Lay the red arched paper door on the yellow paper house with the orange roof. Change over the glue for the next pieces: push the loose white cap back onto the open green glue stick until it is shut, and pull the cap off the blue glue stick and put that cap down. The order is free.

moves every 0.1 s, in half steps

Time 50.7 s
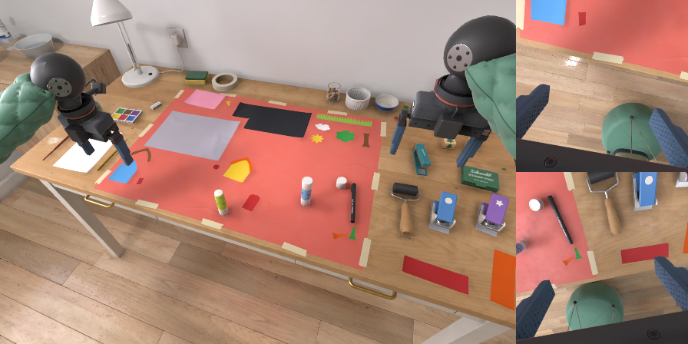C549 R574610349501600500594499465110e616606242 L398624374500600500594500465110e300620313

R501498497 L501496497500500500497
L509500497e512500510
L525506498500500500490e516490515
L550514497500502500500e526476525
L577522496500504500492e538464535
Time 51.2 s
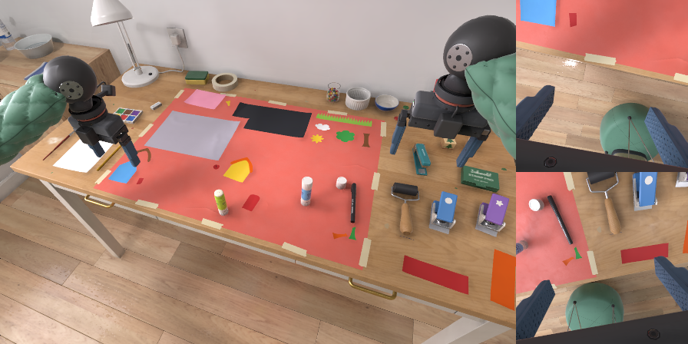C549 R574610349501600500594499465110e616606242 L405626374500600500594500465092e302617315

L596528495502504499500e550456544
L601532498502504499491e559472547
L599532498500504500500e573500550
L600534496500504500492e581520549
L602536495500504500500e585526548
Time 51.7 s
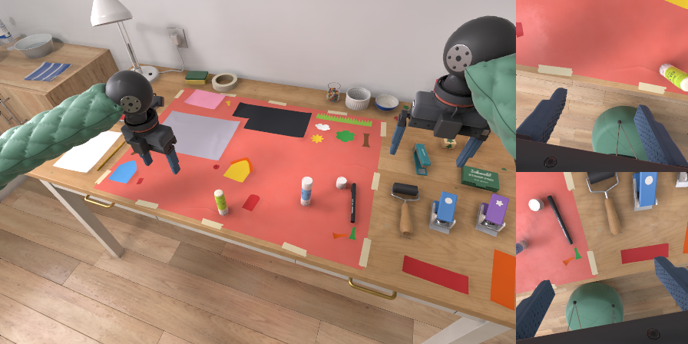C549 R574610350501600500594499465110e616606242 L428635374499600500592501462075e316612326

L604534495501504497492
L605534496502504499500
L603532497502504499491
R499496496 L602534495500504500500
L602538495500504500488e597524533
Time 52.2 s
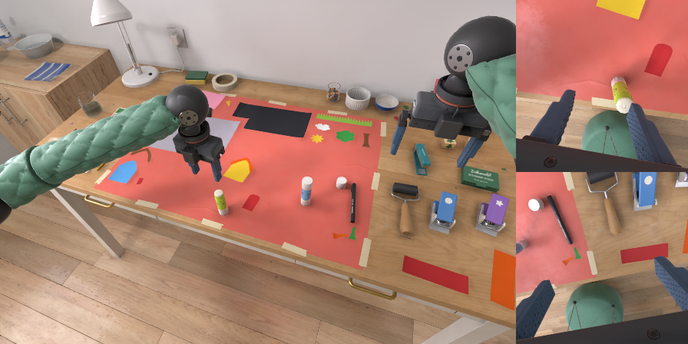C549 R574610349500600500594499465110e616606242 L458645374499600500591501458048e338618336

L599542497502506499500e593522528
R499496498 L597546497501506497500e594526524
L589556498499506498500e585532518
L576566498
L551562499502502499500
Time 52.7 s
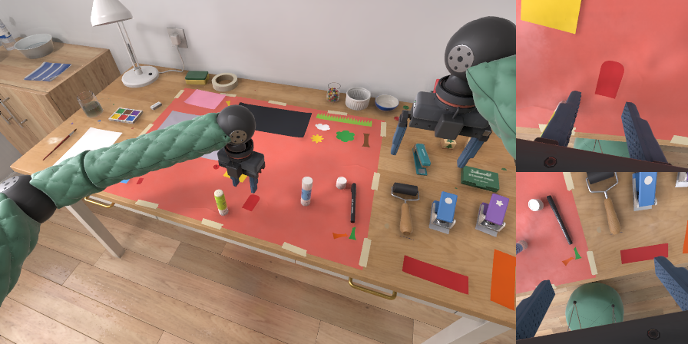C549 R574610349500600500594500465110e616607242 L480660374499600499589500454046e358624342

L522548496502502499500
L503528497
L497510497
hold
L500496500
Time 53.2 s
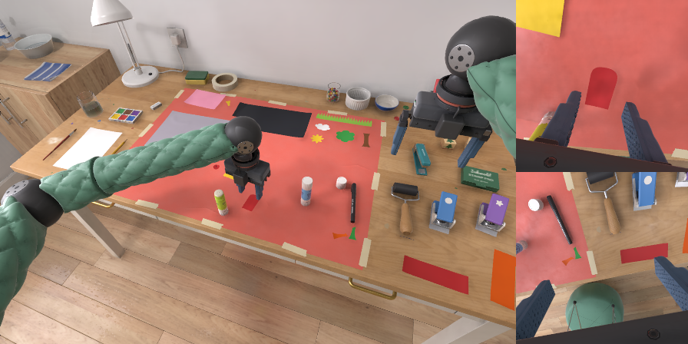C549 R574610349500600500594500465110e616606242 L482666374499600500589501454046e361627342

L500498500
hold
L497496499
L495494498
hold
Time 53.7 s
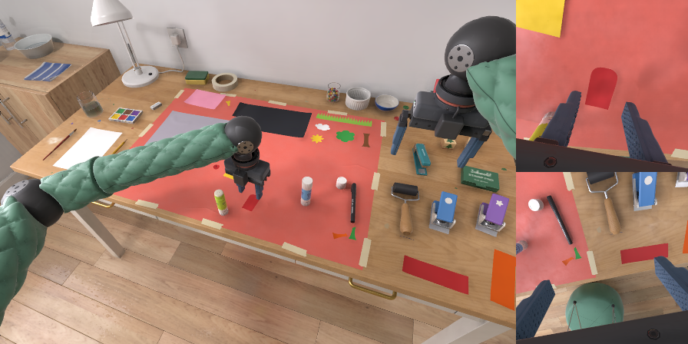C549 R574610349500600500594500465110e616606242 L482666374499600500589501454046e361627342

hold
hold
L497514499
L497532499
L497540497
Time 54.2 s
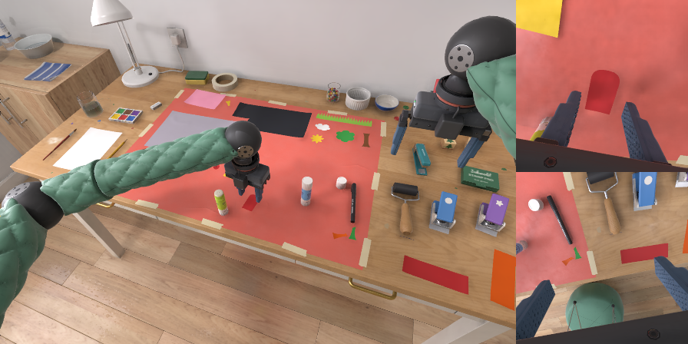C549 R574610349500600500594500465110e616606242 L482670374499600500589501454046e360629341

L497536497
L497532497
L499526498
L499514498
L499504498
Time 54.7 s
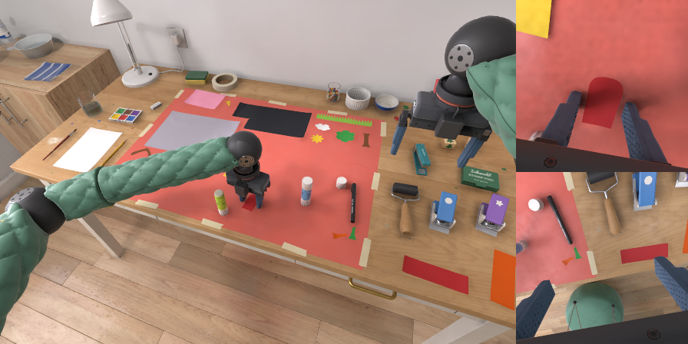C549 R574610349500600500594500465110e616606242 L481676373500600500589500454046e360633340

hold
L499502498500500500487
hold
hold
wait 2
L497502499
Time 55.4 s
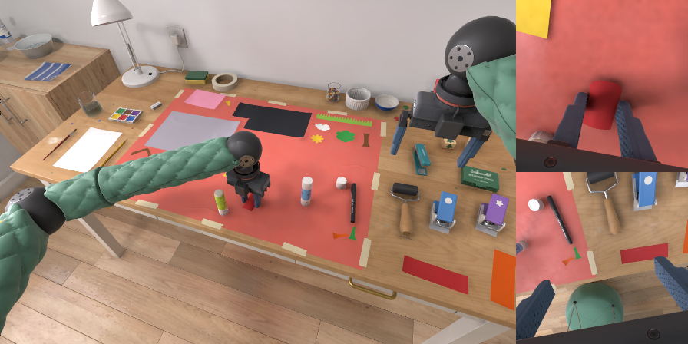C549 R574610349500600500594500465110e616606242 L482676373500600500589500454033e360633340

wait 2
L498488501
L494476508
L485466535e506480504
L476468564e504476505
L468476582
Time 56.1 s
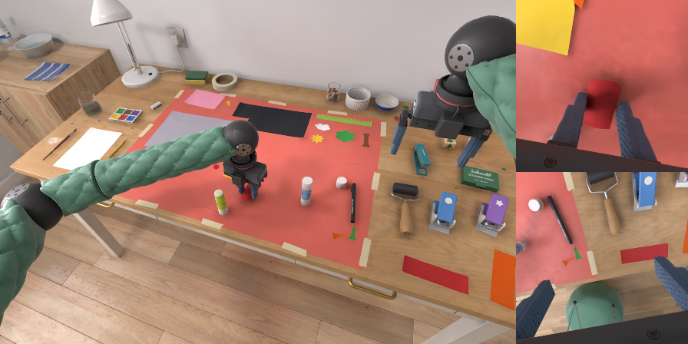C549 R574610349500600500594500465110e616606242 L480672378500600500589501454033e359629341

L465488587
L466494589
L469496585
L476498564
L484496540
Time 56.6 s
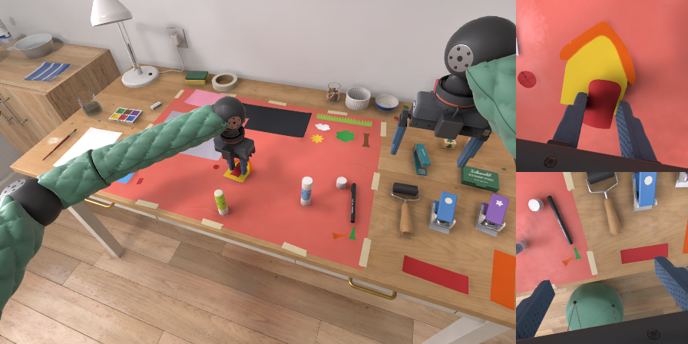C549 R574610349500600500594499465110e616606242 L471671402500600500589500454033e360626342

L492496518
hold
hold
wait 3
L501496497
hold
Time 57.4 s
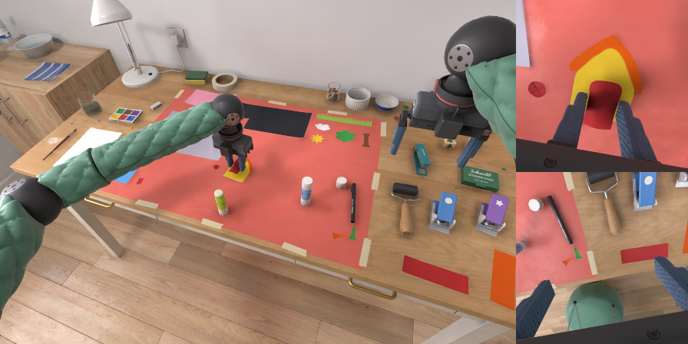C549 R574610349500600500594499465110e616606242 L470671404500600500589500454033e360626342

hold
hold
L497508497
L496520495
L496526495
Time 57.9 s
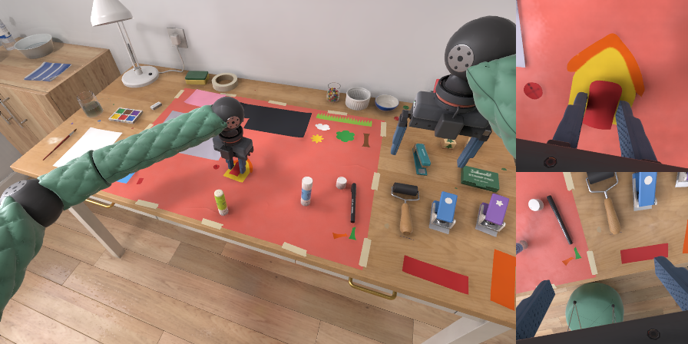C549 R574610349500600500594499465110e616606242 L470673404500600500589500454033e360627341

L497520499
L499510498e513504502
L499502498500500500510
hold
hold
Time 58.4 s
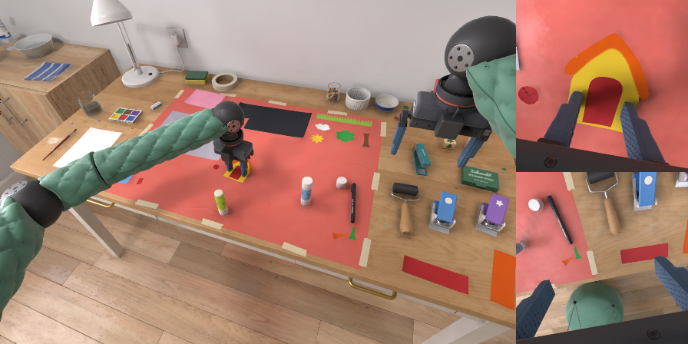C549 R574610349500600500594499465110e616606242 L470676404499600500589501454043e359628341

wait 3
R495506504500494500497e493500511 L499486498501504497500
R489516510500486500491e493492511 L499474498502508495504
R482530521500476500500e492480513 L497462499504516488500
R477538530500466500494e491468516 L493456498508524480500
R475548532500462500500 L480452499508530476500
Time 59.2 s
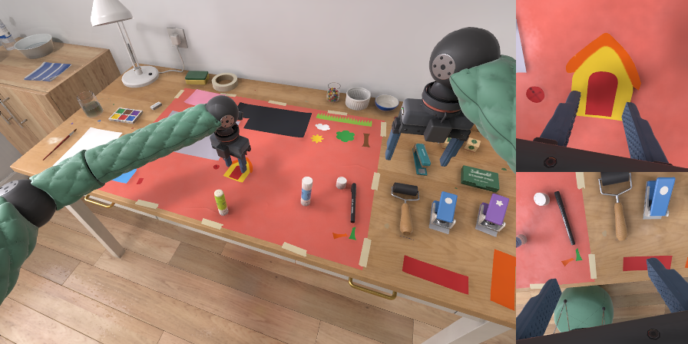C549 R571616354500600499598500481095e615601243 L469670404508600503583495444047e355626340

R474548535502462499493 L472448499508532476500
R474550535502460499500e481492530 L473454501508532476500
R474550535500460500493e479490531 L478468499508532476500
R475546532500462500500 L484474497508532476500
R474554533501460502494 L486478497509530478500
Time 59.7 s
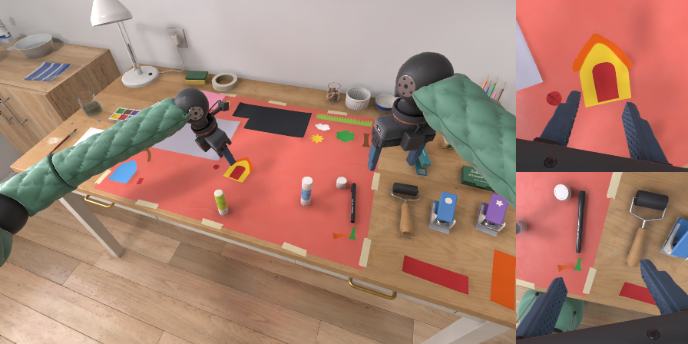C549 R565630363501600499599499516081e612601248 L464660404530595505561485422047e340628336

R473550537503458501500 L489474498508532476500
R476550534502460499493 L488478496508532476500
R474550535500460500500 L485478495508532476500e476516485
R476552534500460500494 L483476493508532476500
R475552532502460499500 L483474493508532476500
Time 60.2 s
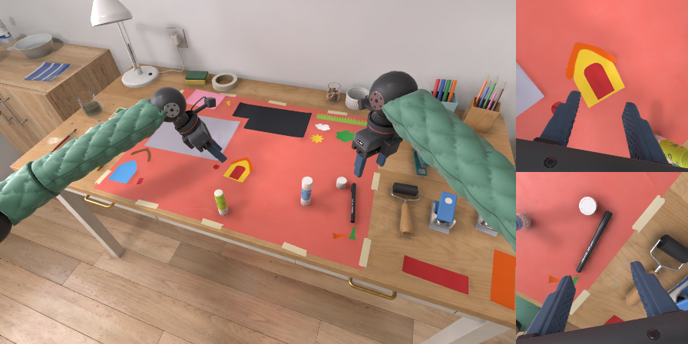C549 R558644372500600500586500550062e605607256 L460655403550587501533482407047e331631331

R475552532502460499493 L483474493508532476504
R476550534500460500500e463518539 L483474493508532476500
R478550533500462500494 L481474494508532476500
R478548533503462501500 L479474495508532476500
R477548531503462501497 L476470494508532476500
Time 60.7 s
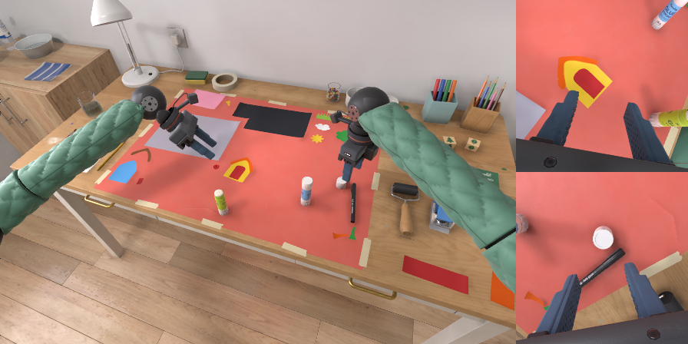C549 R552656381500600500566500575049e598611264 L455650402565576492505485401051e325635326

R483536525500470500500 L476472492509532478500
R488522515500482500500 L476472492509532478503
R496508506502492499500 L476474492508530476500e508516497
L476472492507528478500
L480476492507522483496
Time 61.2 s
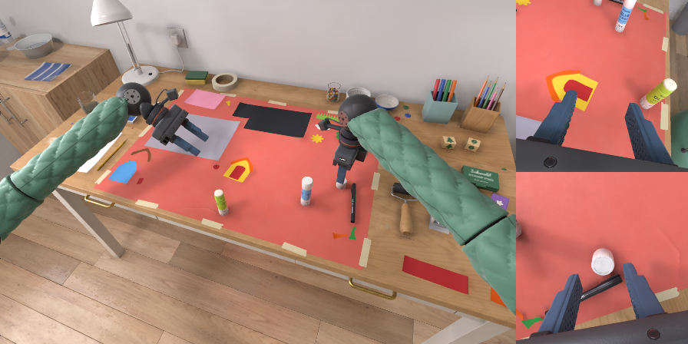C549 R549664386500600500551500586046e594613267 L448642401576561476473496404054e323639324

L486484497504516488500
hold
L499494498501504497500
hold
L501496496
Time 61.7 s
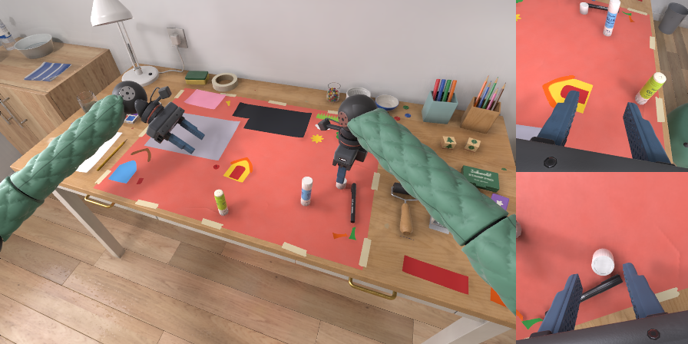C549 R549664386500600500551499586046e594614267 L446641400577557471465500406050e323640324

hold
hold
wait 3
R501494496 L503496497
hold
hold
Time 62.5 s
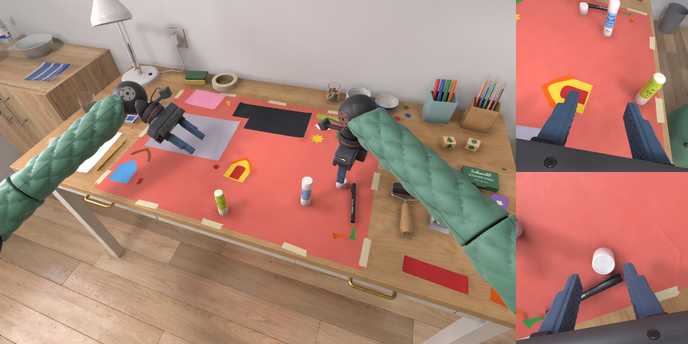C549 R549663385500600500551499586046e595613267 L446641400577557471465500406050e323640324

L501496497
hold
R501498497
R502510499
R503524501
R502536499
R502540499
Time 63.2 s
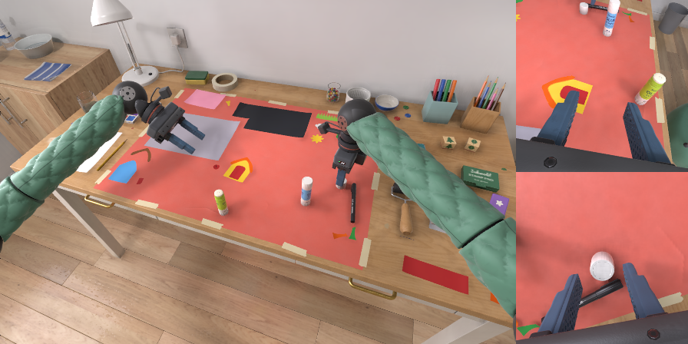C549 R549667386500600500551499586046e594616267 L446641400577557472465500406050e323640324

R501538497
R501530497
R501516497
hold
hold
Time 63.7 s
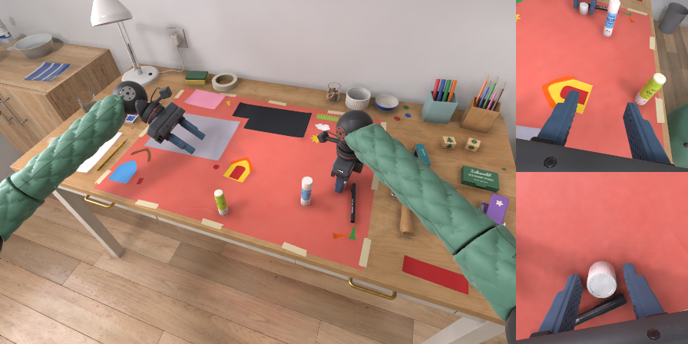C549 R549675386500600500551499586046e594620267 L446641400577557472465500406050e323640324

R501496497500500500466
hold
hold
hold
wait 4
R501480497
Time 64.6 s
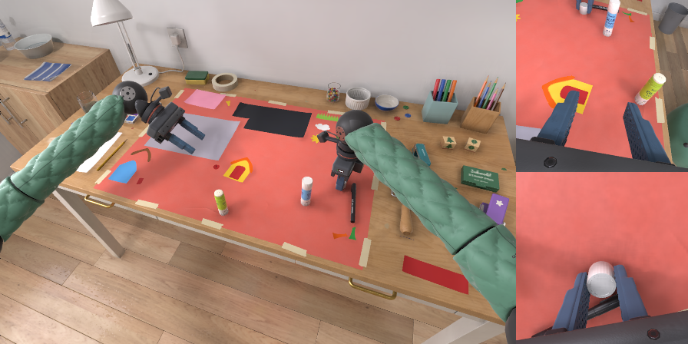C549 R549675386500600500551500586028e594619267 L446641400577557472465500406050e323640324

R499460498501502502500
R494428496503510503500e495474510
R483408495506516504500e495466510
R465396491506520504500e492464513
R445406488504520505500
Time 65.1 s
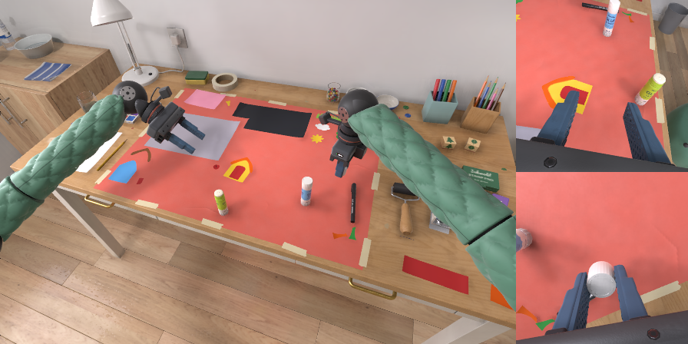C549 R546657385498600504559498581028e595611266 L446640400577557472465500406050e323640324

R426424482506520504500
R410434479506522506500
R402456476506526506500 L501496497
R398466475506530506500e476502521
R395478474508528506500e473504525
